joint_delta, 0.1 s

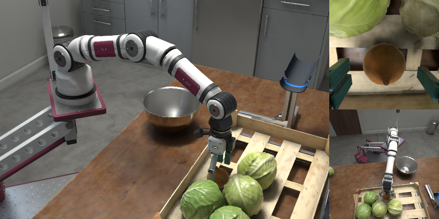R joints 55 65 -9 48 9 67 -17, 677 -609 83, 1 -2 -100, -71 -71 1, 99. Torso joints 355. Camera 178 -1563 979, 27 81 -53, 95 -31 0

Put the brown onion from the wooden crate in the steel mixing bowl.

R500517502502501479499500
